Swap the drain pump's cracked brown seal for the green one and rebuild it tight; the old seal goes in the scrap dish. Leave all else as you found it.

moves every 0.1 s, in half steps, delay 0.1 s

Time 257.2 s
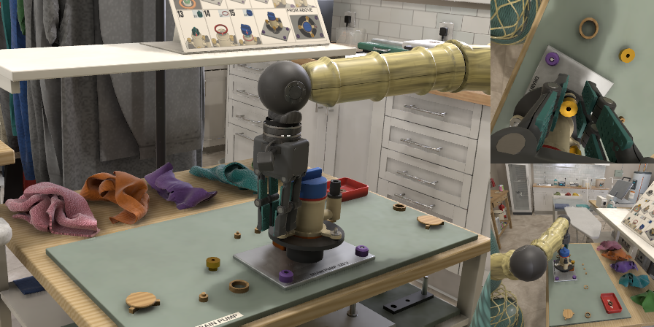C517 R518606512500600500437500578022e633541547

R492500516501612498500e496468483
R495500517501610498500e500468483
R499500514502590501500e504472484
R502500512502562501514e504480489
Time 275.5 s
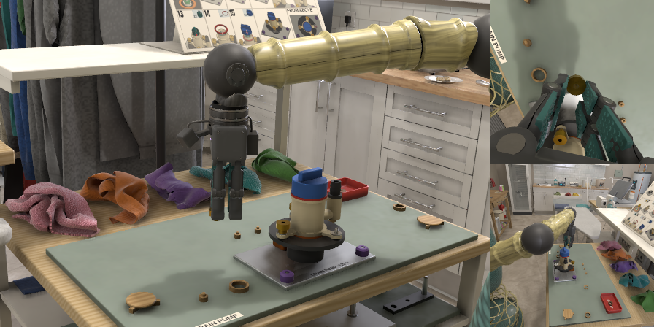C517 R498594510500600500489500599022e616529540

R575428510501490498500e574488499
R593448511501488498500e588502507
R603466512499488497500e599514511
R607478516499486497500e601524512
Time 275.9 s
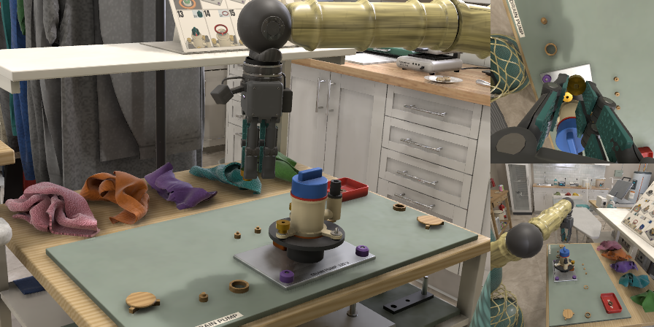C517 R515579513499600501482499598022e635529541

R608488515499486497500e603532511
R606496514501486498500e600538507
R600510514501488498500e594544507
R586528510499490497500e582550509
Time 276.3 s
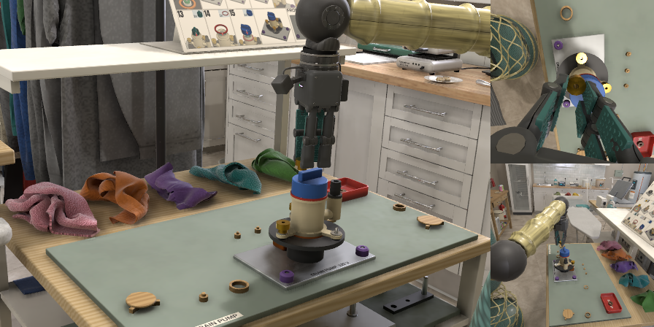C517 R538577516499600501472499596022e657537542

R558552506499492497500
R533574502
R513582501
R503580499
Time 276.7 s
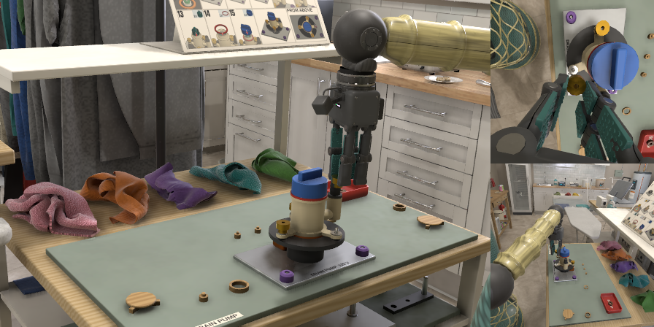C517 R549590517500600500468500595022e666546544

R499564497e501528513
R498542499
R498522499
hold
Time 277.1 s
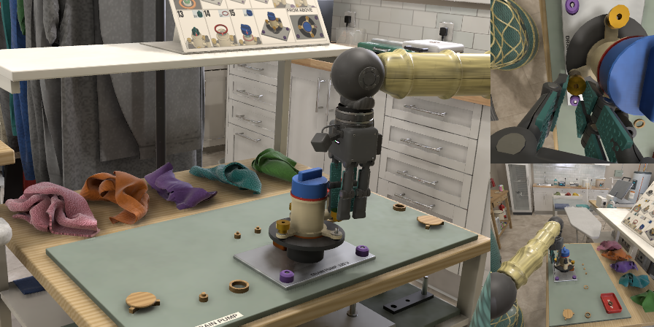C517 R549602518501600500468500595022e666550546

R501498498
hold
hold
R499504497500498500500
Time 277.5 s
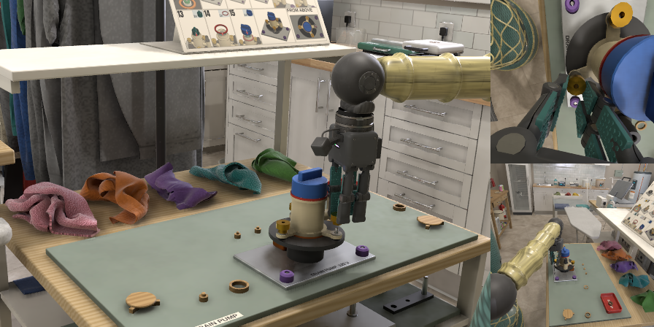C517 R549602517500600500468500595022e666550546

R497508497
R499510497
R499510497
R499510497
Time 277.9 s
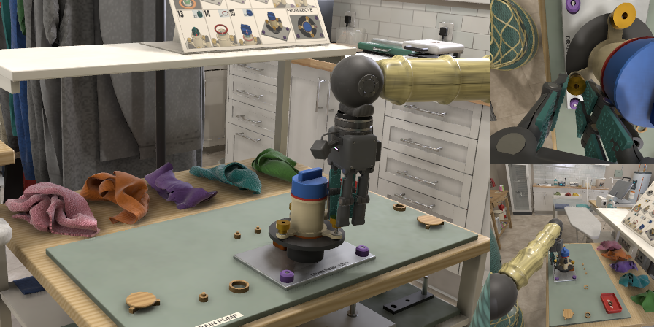C517 R549604517501600500467500594022e665550547

R499510497
R499512497
hold
hold
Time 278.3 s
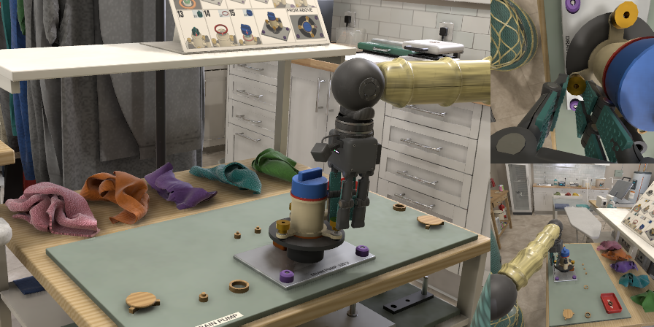C517 R549604517500600501467499594022e666551547

R498498499500500500500
hold
hold
hold
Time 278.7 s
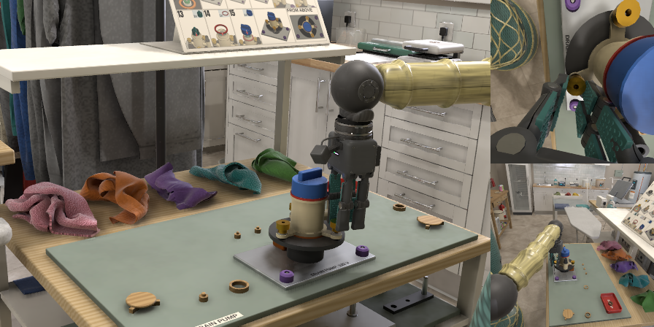C517 R549605517500600501467500594022e665551547

hold
hold
R501496492499542502500
R503498486497586501500
R500498483500600500500e500476489
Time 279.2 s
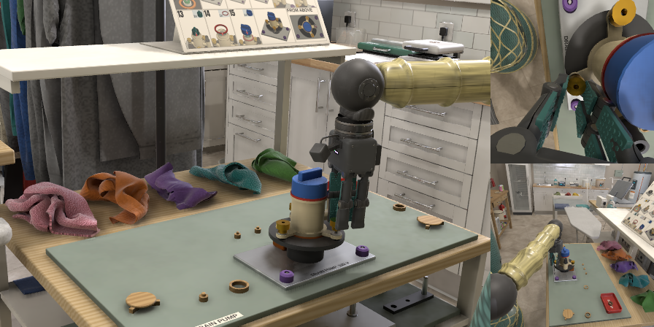C517 R549605516500600500488500599022e666548545

R496500483500600500500e493476491
R493500484498600499500e491472490
R492500486498602499500e490470487
R490502487498604499500e489466485
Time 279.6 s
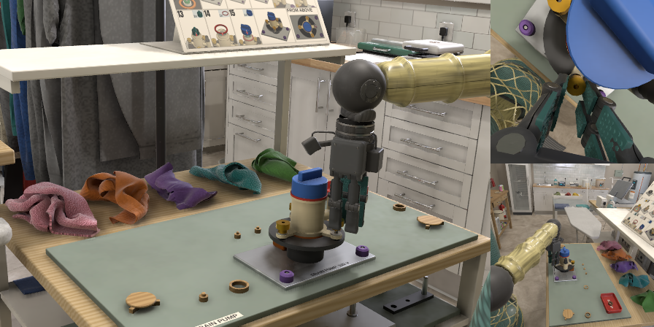C517 R549604513500600500559500580022e665542543

R487500490500604500500e487464484
R486498492500590500500e486468486
R490498494500566500500
R497498497499516502514
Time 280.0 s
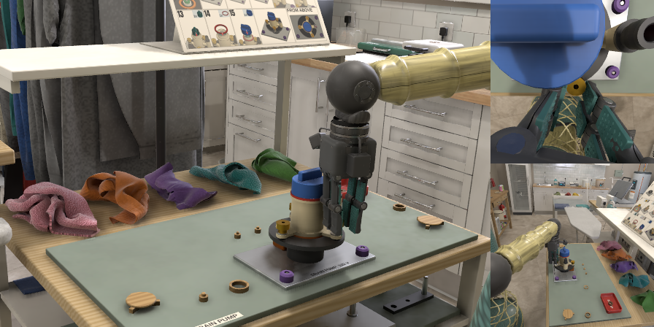C517 R546605512501600500597499523022e662535540

R504498500499452502509
R511498504500410500500e512538518
R513500510500396500500e513544520
R513502511498394499500e514542518
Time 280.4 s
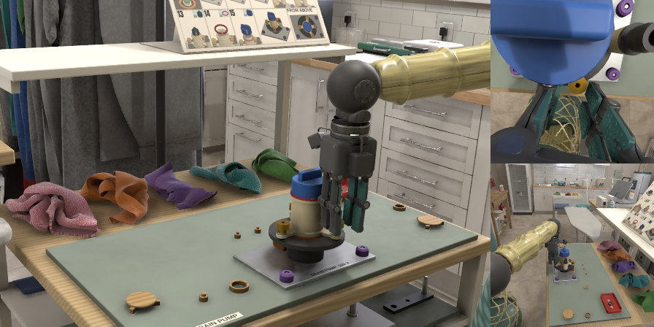C517 R548604512500600500582500558031e664541542

R509500510500396500500e509534514
R504500512500396500500e506532513
R503500514500396500500e504528512
R501500513500402500500e502526512
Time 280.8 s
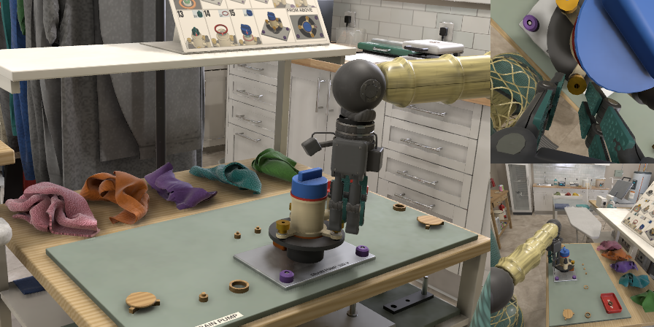C517 R549605515500600500517500599031e666548545

R499500508500424500500e499518508
R499500504501460498484
R501498496502520501500
R503498488502574501500e503484493
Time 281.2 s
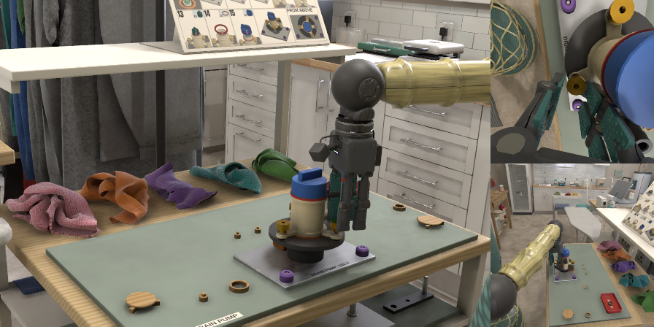C517 R549605517500600500475500597025e666550546

R500500483500596500500e497478490
R496500483498600499500e495472490
R494500483498602499500e492470488
R491498484498604499504e491466486
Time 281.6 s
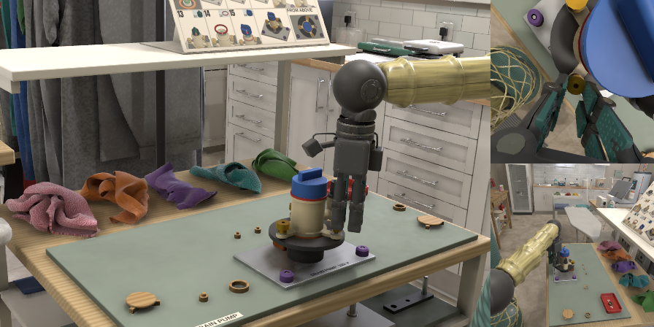C517 R549605514500600500543500590022e665544544

R488498487498604499500e489464485
R485498488500606500500e485462483
R487498490500590500500e488468487
R488498493499566502500
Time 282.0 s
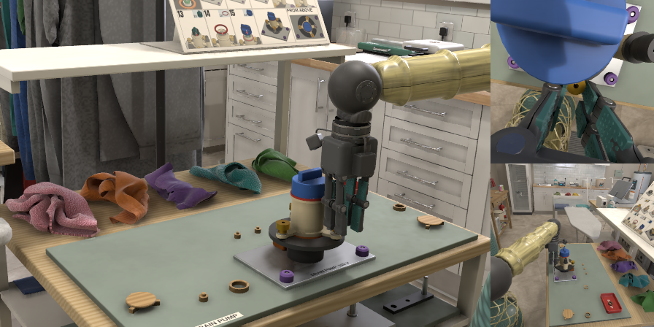C517 R547605512500600501594499535022e663537541

R495498496499516502514
R504498500500452500509e507520509
R511500504500410500500
R513500510498398499500e517538517
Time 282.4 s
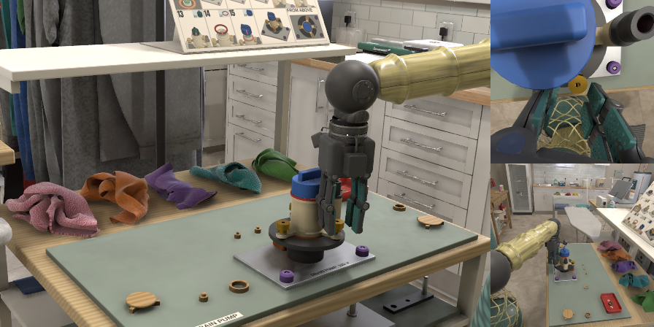C517 R547604512500600501591500541031e663539542

R511498511498396499500e512540518
R508500512500396500500e511538515
R508502514500398500500e508532514
R504500512500398500500e504528512
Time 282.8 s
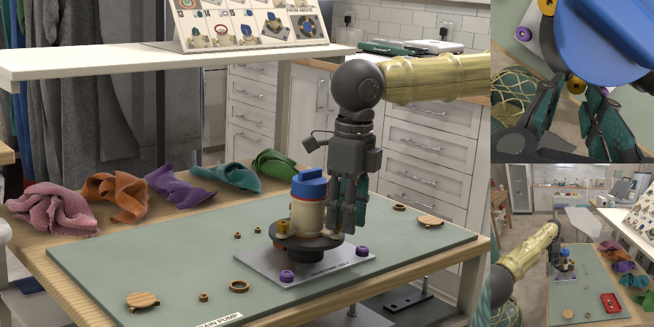C517 R549605514500600500536500593031e666547545

R499500513500404500500e502524512
R498502510500424500500e499518508
R500500506500456500484e499510504
R501500496502514501500
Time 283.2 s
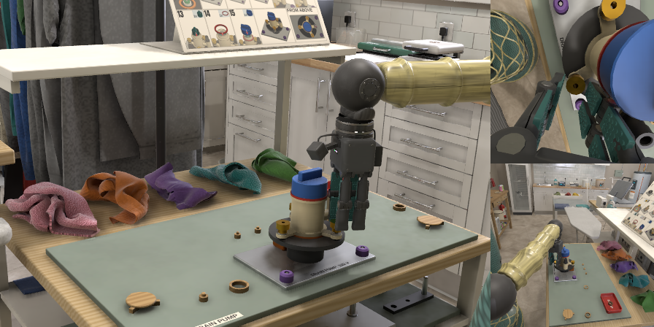C517 R549605517500600499474501597031e666551547

R501500487502570501500
R498500484500596500500e497476490
R496500483498602499500e493476491
R493498484498602499500e492472488
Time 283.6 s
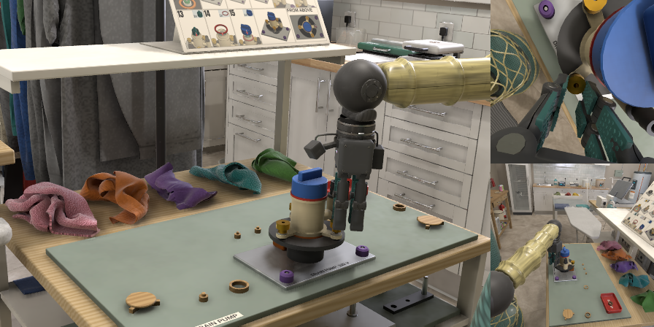C517 R549605515500600500524500597022e666546545

R491498486500602500504e490468487
R487498489500604500500e488466487
R485498490500604500500e487462484
R483498493500604500500e486460482
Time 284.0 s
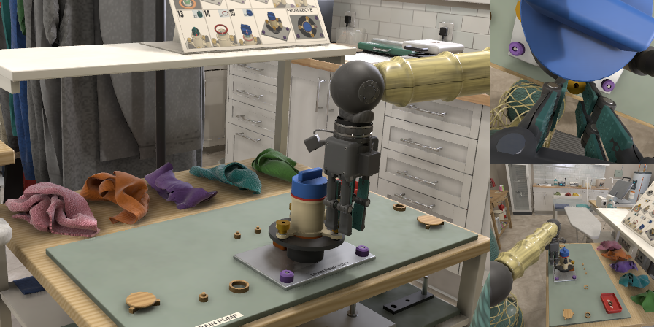C517 R548605512500600500585500552022e663539542

R486498497500576500500e490472487
R493498497499534502500e496488494
R496498499
hold
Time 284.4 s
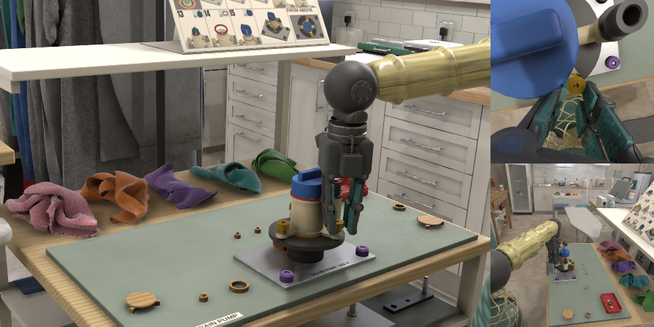C517 R546605512500600500599500510022e662535540

R498498499502498501514
R502498501500472500509
R508498501500430500500e512528513
R513500505500402500500e516542519
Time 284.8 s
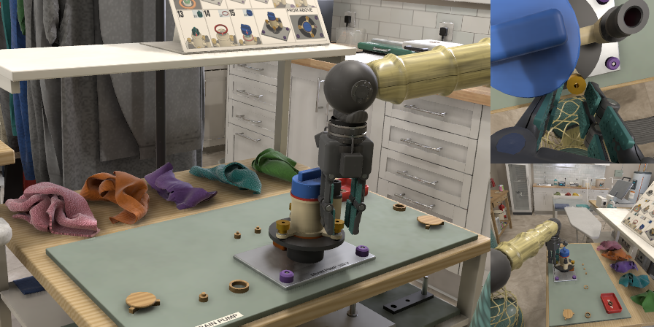C517 R546604512500600500597500525031e663537541

R513500510500394500500e514542518
R511498511500396500500e513536516
R509500510500398500500e510532513
R506500513500400500500e506530511
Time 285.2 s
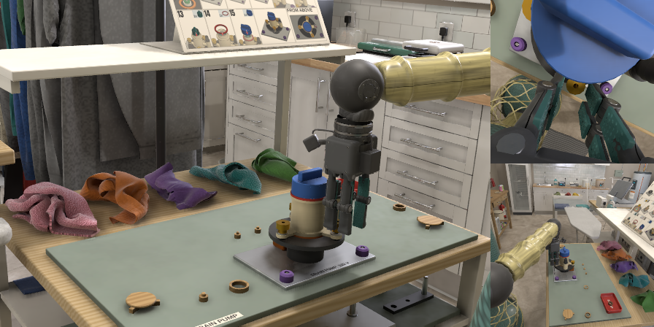C517 R549604514500600500551500586031e666545544

R503500514500400500500e504530512
R501502513500402500500e500524511
R498502510500424500500e499516508
R499500504500460500484e499508504
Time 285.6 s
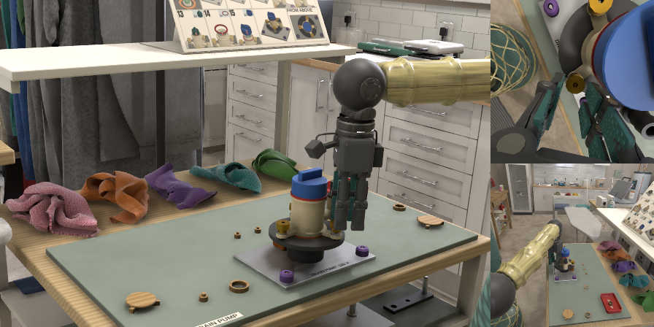C517 R550605517500600500482500598031e666551547

R500498496500522500500
R501500487500574500500e499482491
R500500485503596499500e497478490
R497500486500600500500e494476489
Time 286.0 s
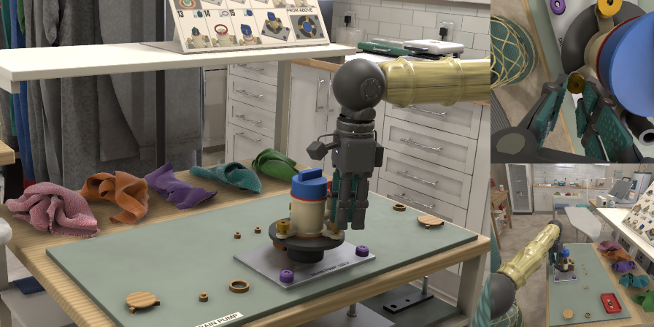C517 R550605516500600500507500600022e666548545

R493500484500602500500e494470489
R491500486500604500504e490466487
R489502489500604500500e491466486
R487502490500604500500e489464485
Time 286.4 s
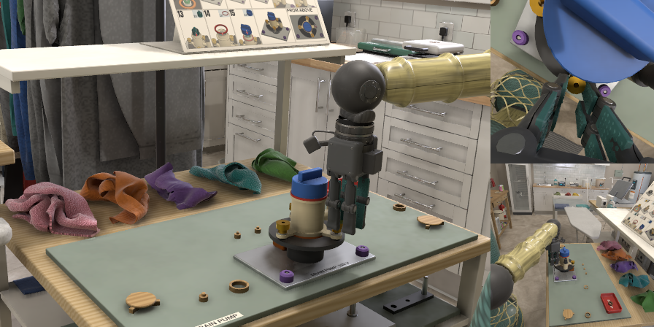C517 R548605513500600500574500567022e664541542

R487502495498590499500e490470487
R491500496500566500500e492476488
R498500499499516502514e501496496
R506500500500452500509
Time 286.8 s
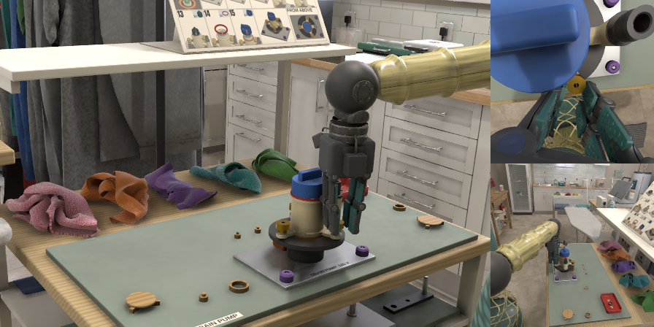C517 R546605512500600500599500517026e663536540

R511500504500410500500e509534516
R512500507500396500500e513544520
R511500511500396500500e513538516
R508500512500396500500e510532513
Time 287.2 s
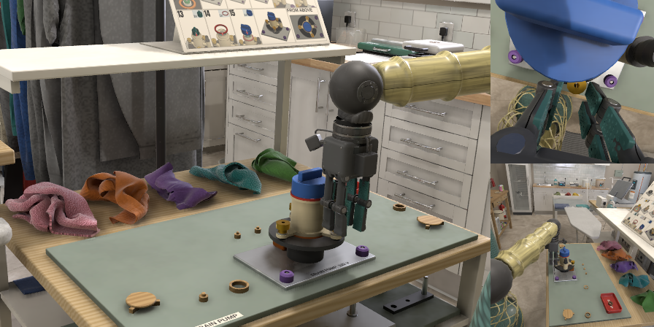C517 R549605513500600500568500573031e665544544

R506498513500396500500e508530512
R503500514500398500500e504528512
R501500513500404500500e498524510
R496500509500424500500e497518507
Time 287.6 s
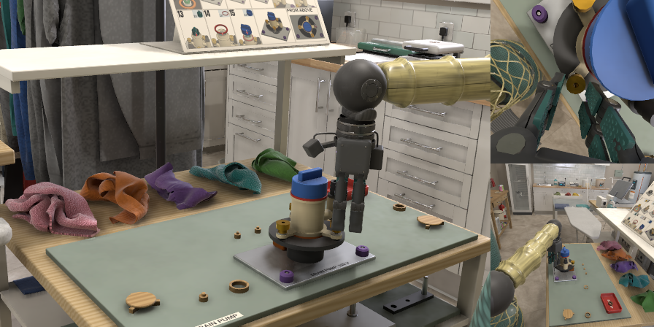C517 R550605516500600500499500600031e666550546

R498498506501456498484e496510505
R501498498502514501500
R501500487502570501500
R500500485500596500500e497476490
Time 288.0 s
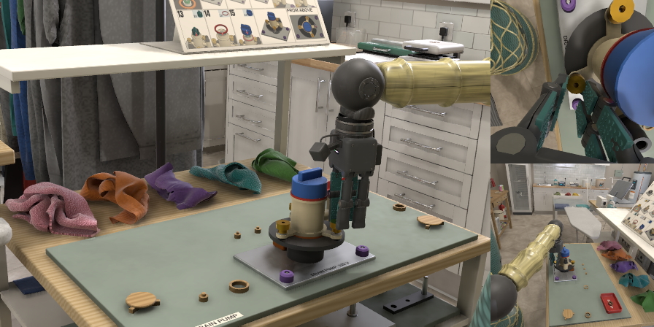C517 R550605517500600500487500599022e666549546

R496500483498600499500e495476491
R493500484500600500500e492470488
R491500486500602500504e490468487
R488502487500604500500e488468487
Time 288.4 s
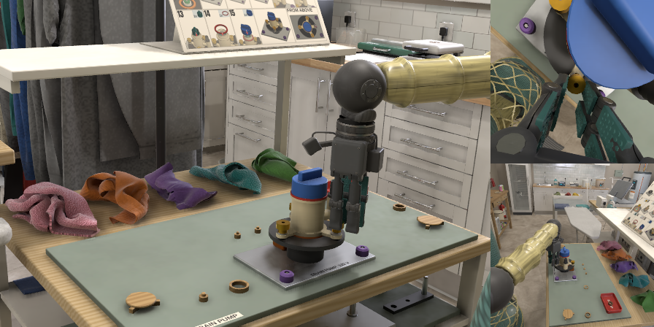C517 R549605513500600501558500581022e665543543

R485502490500604500500e486464486
R486500492497592501500e489468485
R489500496497568501500e494476489
R496500499499522502514e499496497
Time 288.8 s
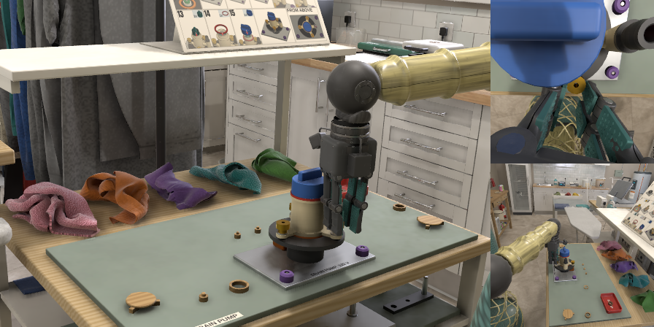C517 R546605512500600500597500524022e662536540

R504500500500458500509
R511500504500412500500e513534516
R512500507499396502500e517542517
R512500509500396500500e513538516
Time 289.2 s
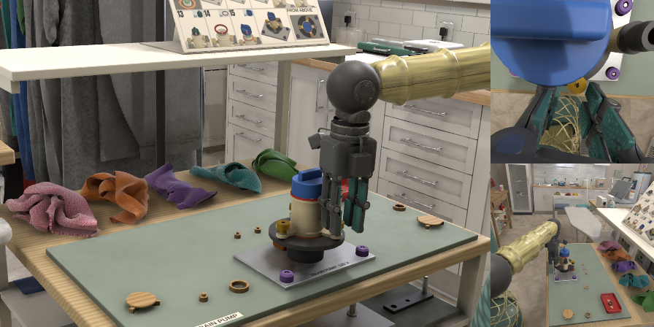C517 R548605512500600500583500557031e664542543

R508498512500398500500e508534514
R506498513500398500500e504532512
R503500514500400500500e504528512
R500500515501400498500e500522511
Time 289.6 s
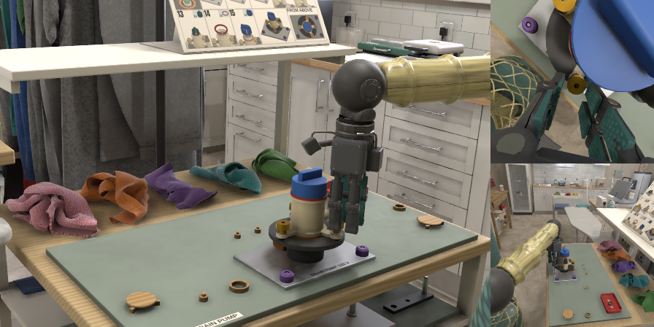C517 R549605515500600500520500598031e666549546

R497500514500406500500e501520509
R500500506500442500500e502514505
hold
hold
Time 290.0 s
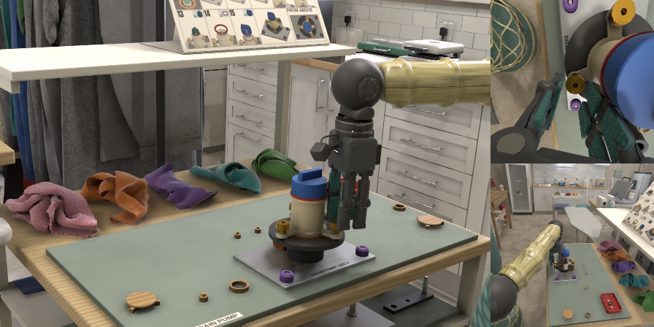C517 R550605518500600499467500594031e666551547

hold
R500502494500540500484
R499504487500582500500e498482493
R498502482501598498500e495478491
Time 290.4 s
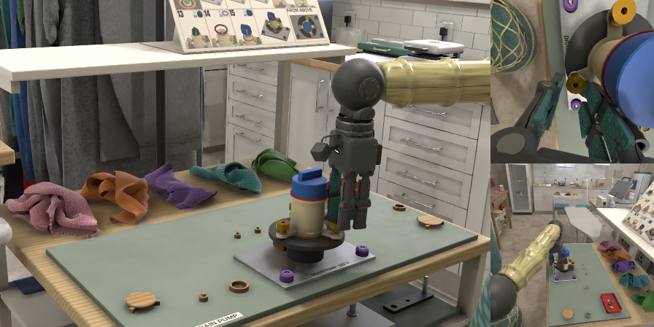C517 R549605517500600500487500599025e666549546

R496502483500600500500e494474489
R493502484500602500500e494470489
R491500486500602500500e492468488
R488502487500604500504e488468487
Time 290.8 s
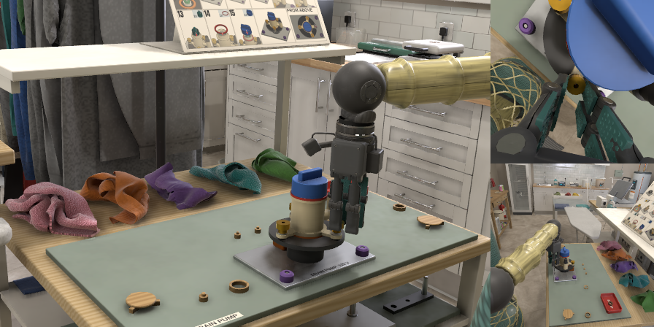C517 R549605514500600500558500581022e665543544

R485502488500604500500e484464485
R486500492497592501500e486468486
R487500495497568501500e489476489
R495502496499522502514e497494497
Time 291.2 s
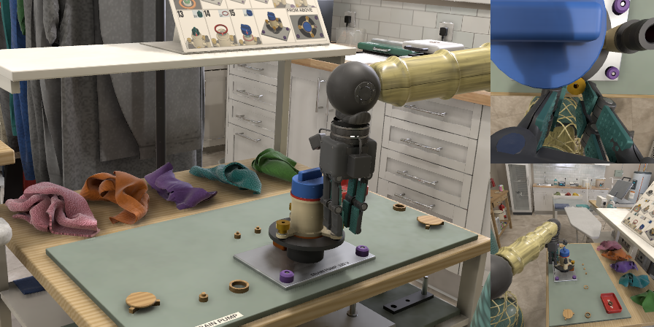C517 R546605512500600500597500523022e662536541

R503502499500458500509
R511500504500412500500e513534516
R514500508500396500500e516544519
R513500510500396500500e515540517
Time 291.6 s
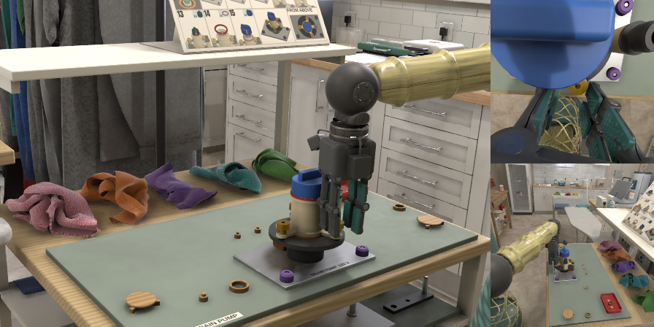C517 R547605512500600500583500556031e664542543

R508500512500396500500e512534513
R506500513500396500500e506530511
R503502514500398500500e505528510
R501502513501402498500e500526511
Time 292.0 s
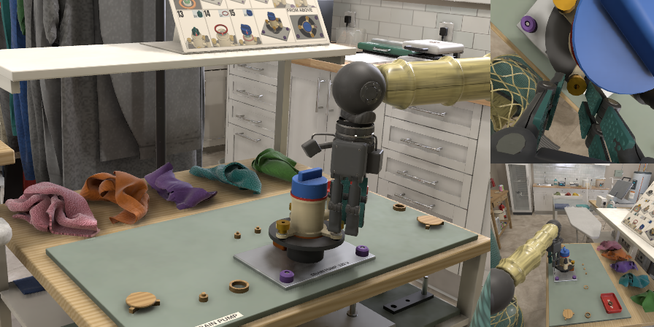C517 R549605515500600500519500598031e666549546

R498500510501422498500
R498500506500452500484
R499498497500508500500
R501500487500566500500e500486496
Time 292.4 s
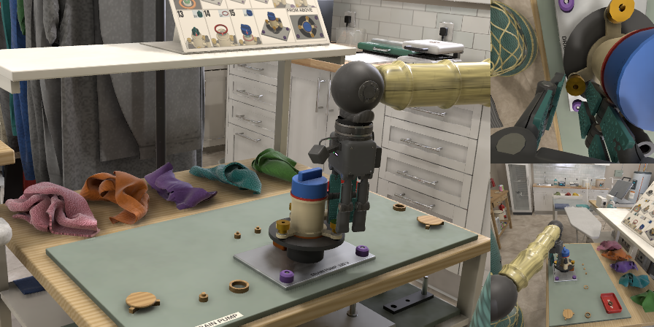C517 R549606517500600500473500596023e666551547

R500500485500594500500e498480493
R497500481500600500500e495474490
R494500483500602500500e492470488
R491500484500602500504e490468487
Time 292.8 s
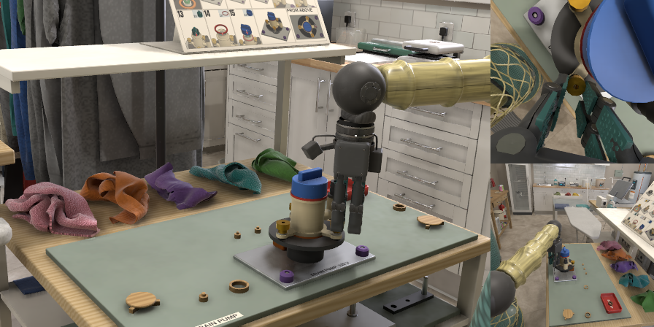C517 R549606514500600500540500592022e665546545

R489500485498604499500e488466487
R485500488498604499500e484464485
R485500490500594500500e486466486
R488500493499570502500
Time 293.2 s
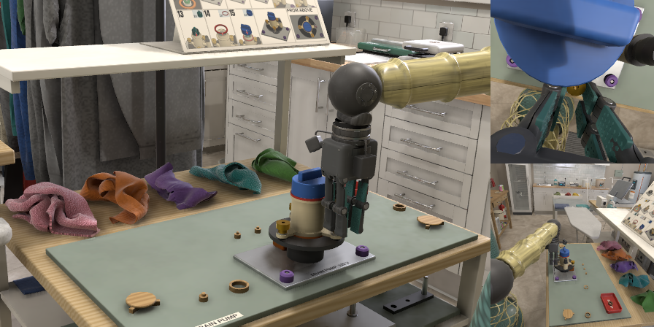C517 R547606512500600500593500538022e662538541

R493500495499528502515
R503500499498464499509
R511500504498416499500e513534516
R514500508499398502500e517542517
